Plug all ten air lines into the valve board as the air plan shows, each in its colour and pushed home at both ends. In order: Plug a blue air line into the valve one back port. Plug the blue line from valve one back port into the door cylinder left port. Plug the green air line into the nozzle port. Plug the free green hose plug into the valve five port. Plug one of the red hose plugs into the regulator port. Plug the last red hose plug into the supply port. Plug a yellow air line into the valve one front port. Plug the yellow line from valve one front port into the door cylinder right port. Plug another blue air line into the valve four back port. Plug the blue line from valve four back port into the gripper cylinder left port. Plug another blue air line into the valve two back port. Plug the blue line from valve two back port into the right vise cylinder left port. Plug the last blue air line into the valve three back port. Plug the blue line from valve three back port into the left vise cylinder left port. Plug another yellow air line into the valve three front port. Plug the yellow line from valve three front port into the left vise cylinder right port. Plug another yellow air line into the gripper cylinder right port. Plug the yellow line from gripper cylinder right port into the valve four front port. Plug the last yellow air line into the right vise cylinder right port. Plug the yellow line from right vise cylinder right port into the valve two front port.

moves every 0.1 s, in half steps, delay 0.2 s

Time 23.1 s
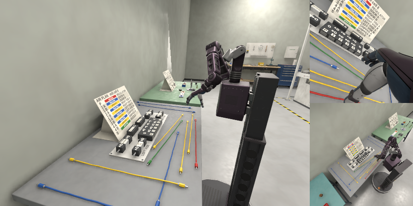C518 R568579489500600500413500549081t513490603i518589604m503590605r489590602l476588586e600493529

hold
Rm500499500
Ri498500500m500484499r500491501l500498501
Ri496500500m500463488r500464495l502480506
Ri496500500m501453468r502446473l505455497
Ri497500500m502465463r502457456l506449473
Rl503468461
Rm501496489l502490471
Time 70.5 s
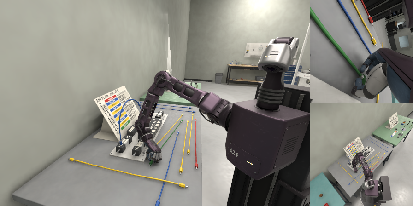C518 R501634415483592464590499456008t514521590i516548591m505536562r492534556l482533550e514535450

Ri500500501
Rt501505499i501498499m500500499r500500499
Rt501509498i501494497m501500497r500500497l501500498
Rt501511496i501492495
Rt501509497i501492496m500500497
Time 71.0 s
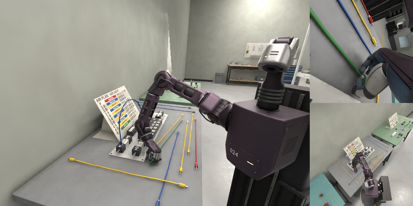C518 R501634415483592464590500456005t514523590i516544590m505536562r492534555l482533550e514534450

Rt501508497i501492496m500500497r500500498l500500498
Rr500500498
Rt501509497i500492496m500500497r500500498l500500498
Ri502491495r500500498l500500498
Rm500500497r500500498
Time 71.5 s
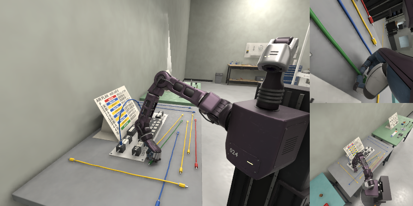C518 R501634415483592464590500456000t514527589i516542590m506536557r492534552l482533547e514535450

Rt502511495i502490494r500500498l500501498
R501500498t503518491i504484489m500501499r500501498
R501494498t503523486i505480483m500501499
R501482503499500502500t503524485i505479482l500501499
R501468509500500506500t503522487i505481484m500501499r499501499
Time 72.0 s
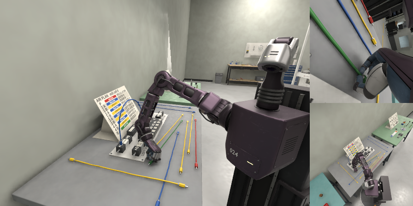C518 R501634415483592464590500456000t514527590i516542591m505537554r492534549l482534544e514534450

R505452529501500515500t503518491i504484488m500501499r499501498l500501499
R508444553503500524500t502514493i503487491m500501498l500501499e557440525
R509442576504498533500m500500499r500501499l500500499e572436530
R509446594505494537500t502517491i503485488e579442530
R508452604506490538500t503519489i504483486m500500501
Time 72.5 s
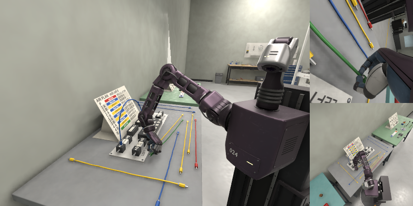C518 R501624422472589464589511456000t514527591i516542592m505538552r491536547l481536542e522526453

R508460610509486537500t503521487i505482484
R505466613512484535500t504523485i505480482
R504472615513482536500t504525483i506479479
R502476614516480535500
R502480614517478533500i506479479
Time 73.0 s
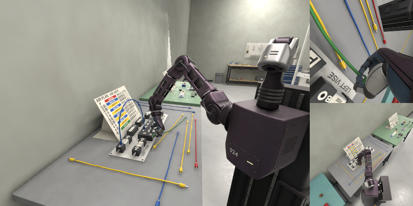C518 R502614449448578465585541466000t514527591i516541591m506538552r492536546l481535542e541515460

R499482611519478532500
R497484606522478530500t504525482
R495486599524480529500i506478479
R493486592525480527500
R488486580527480526500
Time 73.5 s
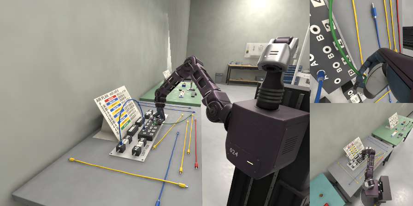C518 R501609476435567465574566489000t514528591i516541591m506538552r492536546l481535542e553516467

R486486573530482525500
R483486564530484525500
R481486557530484523500t503521487i505481484
R480488548533484521500t502517491i504485488m500500499r500501499
R479490544535486522500t502514493i503487491
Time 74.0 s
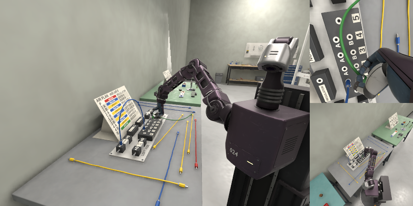C518 R498605495426560468558580516000t514528591i516541591m506538552r492536546l481535542e560520470

R477490537535486522500t502516491i503486489
R475490532535488520500t502519489i504484487r500500501
R476490528536488518500t503521487i505482484m500500501
R475492525537490516500t502519489i504483486
R477492524537490514500t502520488
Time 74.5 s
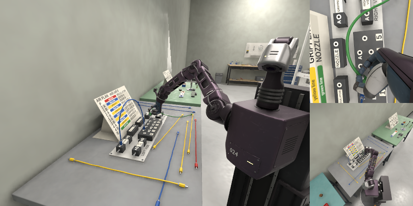C518 R492603506420554475540580545000t514527591i516541592m506538552r492537546l481535542e562521472

R480494523538492513500t502516492i503486490
R484496524541492509500t502515492i503487490
R486498525542494507500t502516491i503485489
R487500525541494503500t502515492i503487490
R489500526542496501500
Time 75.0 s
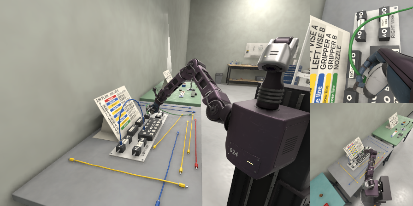C518 R487602513416552485527564572000t515527591i516541592m506538552r492537547l481535542e558520470

R494502525542498499500t502517491i503486489e428504474
R498504525542498499500t502515492i503487490e428512474
R500504525543500497500e428520474
R500506525541500497500l500500501e428526474
R503508524540502494500t502517491i504486489e435534479
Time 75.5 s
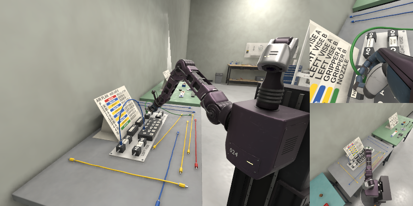C518 R486602520416554501524535590000t515527591i516541592m506538552r492537547l481535542e542519464

R505508523540502494500t501515492i503487490
R504506518533502494500
R504504512525502495500
R503502505515500499500
R502500501506500500500
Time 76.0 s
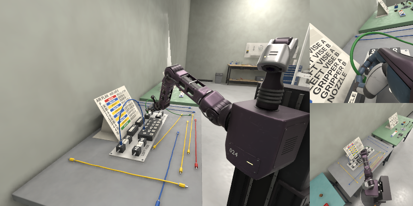C518 R486604527419555519526505596000t515527591i516541592m506538552r492537547l481535543e528526459

hold
hold
R489502503
R475508506
R453520514
R441526519
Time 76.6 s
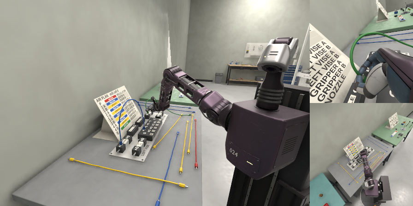C518 R486605528419554522526500597000t515527591i516541592m506538552r492537547l481535543e526529459

R442528517t501516492i503486490
R456526513t502518490i504484488
R475520506t502521488i504483485
R491512501t503523486i505481483
Rt503522486
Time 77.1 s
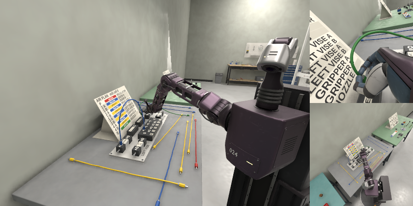C518 R474611532419554522526500597000t515527591i516541592m506538552r492537547l481535543e523538461

Rt502517490i504485488m500500499r500500499l500500499
Rt501514493i503487491
hold
Ri503487490m500500501l501500500
hold
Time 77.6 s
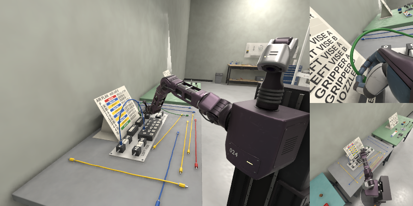C518 R472613533419554522526500597000t515527591i516541592m506538552r492537546l481535542e523541461

hold
R501502498r500500501
R503506499
R503508499
R503508499
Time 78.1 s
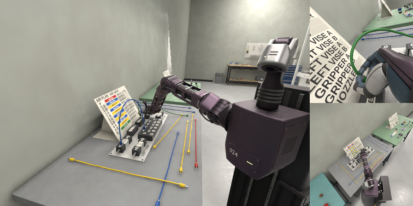C518 R472613533419554522526500597000t515527592i516541592m506538553r492537546l482535542e523541461

hold
R503502497
R508502496t501516491i503486489
R510500495
R515500494501500498500t502518489i504484487
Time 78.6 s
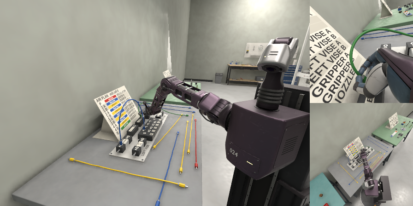C518 R473615533419554522526500597000t515527592i516541592m506538553r492537547l482535542e523542462

R516500495t502521488i504483485
R518502496t503523486i505481483
R518502496t503525484i505479481
R514506496t504526481i506478478
R509508497
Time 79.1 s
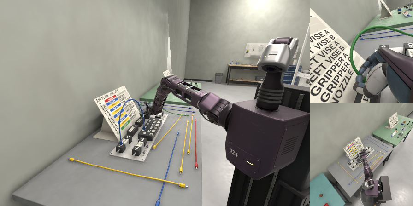C518 R475614532419554522526500597000t515527591i516541592m506538553r492537547l482535542e523540462

hold
hold
hold
R505510497t504527480i506477476
R508512496t504528479i506476475
R508516496
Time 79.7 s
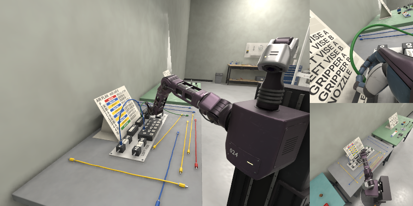C518 R476614532419554522526500597000t515528591i516541592m506538553r492537547l482535542e524540462

R508518496
R507522498
R506526500
R506526500
hold
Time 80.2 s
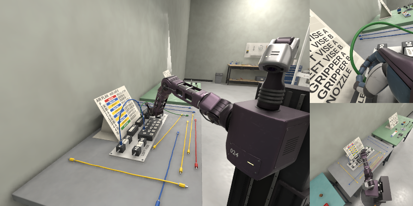C518 R476615531418553522526499597000t515528591i516542592m506538553r492537547l482535542e524542462

hold
hold
hold
R507510498t504525483i505478479r500499500l500500501
R507506498t502515492i502490491m500499504r500498502l501499503
R507504498t500501499i499507498m500497507r500498506l501498506
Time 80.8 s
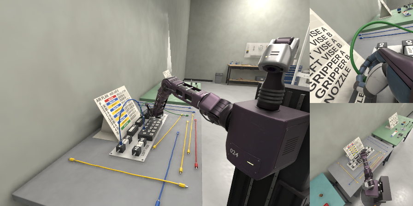C518 R476617531419554522526499597000t515529591i516542591m506538553r492537547l482535542e524543463

R505500497t499495501i498513500m500499506r500498507l500499504
Rt500494501i498513501m500500505
R505496497t499494500l500500501
R510490495t500498499i500502500m500500503r500500502l500500501
R515482492i500499500r500500501l500500501
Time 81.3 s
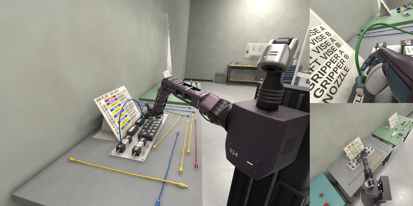C518 R477617531419555522526500597009t515524591i515555591m506536560r492534554l482534547e524542462

R521464488t500501500l500500501
R528448486l501499502
R525428483
R521422482
R516432484
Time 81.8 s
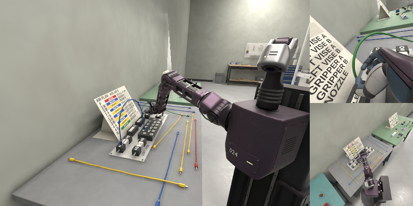C518 R482609529419555522526500597010t515523591i515555592m506536563r492534555l482533549e524535460

R512450489
R506474494
hold
hold
hold
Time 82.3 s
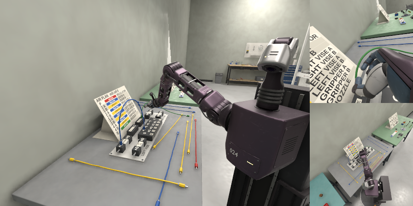C518 R485597527419555522526500597010t515523591i515555592m506536563r492534555l483533550e525523454

B499500496
B497502484
B493504467
B490506451
B488507439
B487507434
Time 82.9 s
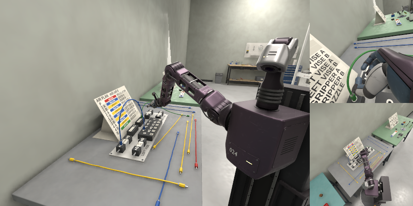C518 R492597532421555526531500595010t515523591i515555592m506536563r492534555l483533550e531523458

B487507433
B488507438
R499498497 B490506448
B493505462
B496503480
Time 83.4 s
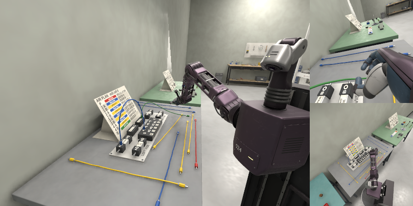C518 R540597553428555543552500586010t515523591i515555592m506536563r492534555l483533550e559523472

hold
hold
hold
hold
hold
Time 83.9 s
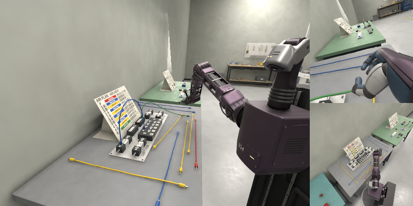C518 R555597557432555548558500582010t515523591i515555592m506536563r492534555l483533550e569523475

hold
R494502498499500504500
R482506496499502510500
R468512496497502522500
R451518494493504534500e502522513
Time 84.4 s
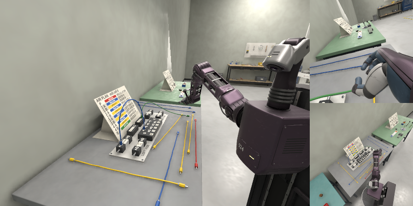C518 R555597557431554548558500582010t515523591i515555592m506536563r492534555l483533550e569523475

R435522493489506545500e501530515
R423524490488510557500e501536517
R416522487484512568500e508542521
R413518488480516580500e509546524
R411514490475522589500e513552525
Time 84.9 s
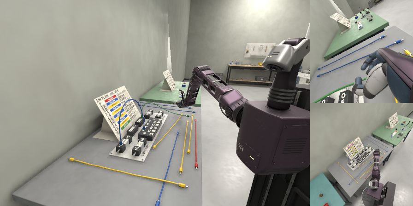C518 R542601556420535549558523578010t515523591i515555592m506536563r492534555l483533550e569528477

R418506492472528598500e515554524
R428498495469534608500e518558523
R444490503465540613500e518558521
R462486513462546620500e525564521
R486484523462550622500e525564519
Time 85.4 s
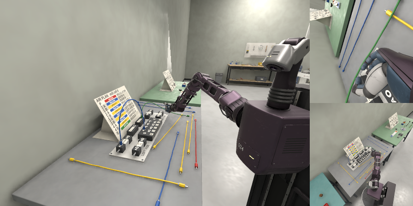C518 R521602554425484564533575557010t515523591i515555592m506536563r492534555l483533550e572540483

R511486531461556626500e530562516
R535490535460562628500e533560515
R556496540461568626500e535558514
R575506540464572623500e541556509
R592516539466576622500e541556509
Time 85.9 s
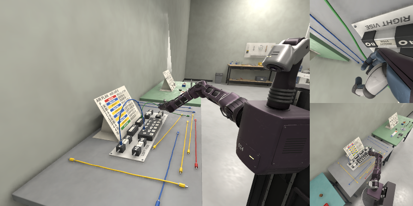C518 R521599562496465594459586530010t515523591i515555592m506536563r492534555l483533550e578554487

R604526534468580616500e543548504
R613534529471580606500e542544501
R611536520476580599500e543540497
R609540513480580592500e539538496
R602540504482574580500e537530497
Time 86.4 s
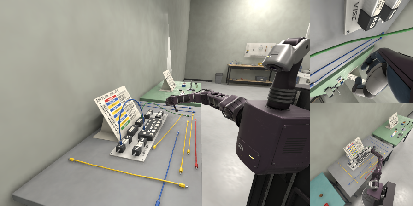C518 R546606571563526573423532555010t515523591i515555592m506536563r492534555l483533550e588567488

R595540500485570571500e533526496
R583536496486562561500e528522497
R572534492488556551500e523518495
R558528490491546539500e520516496
R545520492494536530500e516512497
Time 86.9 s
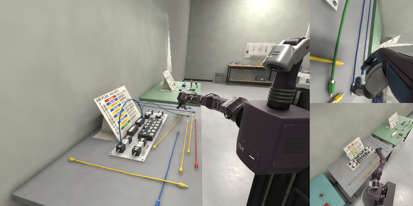C518 R570618571557579524460501592010t515523591i515555592m506536563r492534555l483533550e597575487

R530514493496524520500
R516508495497512509500
R506502496499504504500
hold
hold
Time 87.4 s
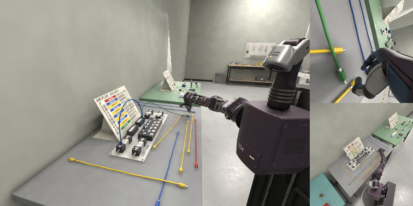C518 R580624570541591505487500599010t515523591i515555592m506536563r492534555l483533550e601578487

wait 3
R499496496
hold
R499498496
hold
hold
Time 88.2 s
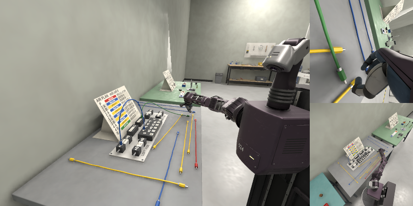C518 R580624570540591505487500599010t515523591i515555592m506536563r492534555l483533550e602578487

R492506493500506500500
R485514489500514500500
R473526485500524500500
R471534484500530500500
R477534486503526499500
R486528491503516499500
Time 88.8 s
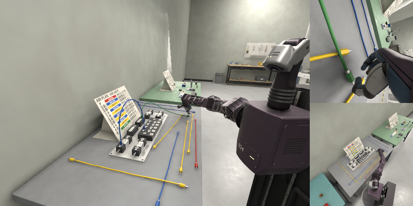C518 R577628568541591500498501600010t515523591i515555592m506536563r492534555l483533550e597578487

R494522492500508500500
R498512493
R500506494500500500500
hold
hold
